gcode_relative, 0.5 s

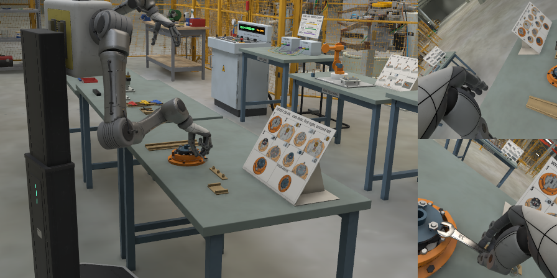R 413 -291 71, 4 1 -100, 96 -28 4, 8, tips 17 38 134, 26 62 135, 6 63 135, -11 47 60. L 568 211 467, 0 0 -100, -64 77 0, 104, tips 9 10 133, 25 -112 135, 6 -113 135, -11 -113 131. Base. Camera -840 -1970 743, 59 76 -28, 79 -61 2

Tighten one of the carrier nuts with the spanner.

T1 G91 G1 X0.2 Y-0.8 Z-0.4 A0.0 B0.0 C0.0 S0.0
